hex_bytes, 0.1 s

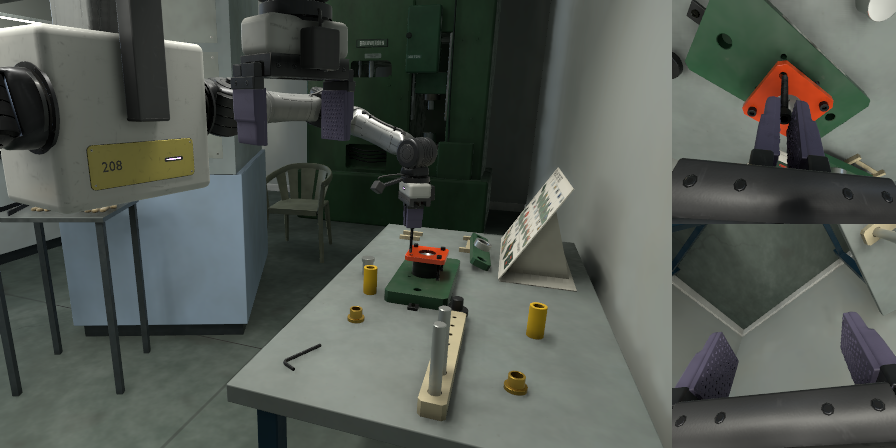R -39 30 484, 0 100 0, 75 0 66, 94. L 196 294 1130, 0 100 0, -15 0 99, 11. Base. Camera 1288, 0 26 97, 100 -1 0

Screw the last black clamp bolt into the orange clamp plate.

80080080080080080000080080480880E8027FFFFF800800800
